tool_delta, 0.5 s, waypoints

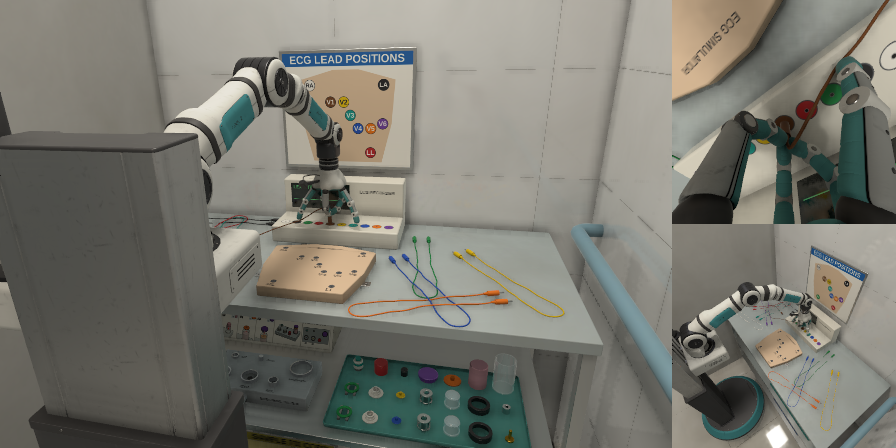R -31 484 1376, 0 100 0, 24 0 97, 1, tips 0 -8 133, 91 -30 145, 6 9 133, -4 6 134, -89 -29 145. Base. Camera 570, -1 35 94, 100 3 0

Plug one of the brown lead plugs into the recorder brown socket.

R500499500500500500499t500515486i499500500m491486487r509487486l500500500 B500500500
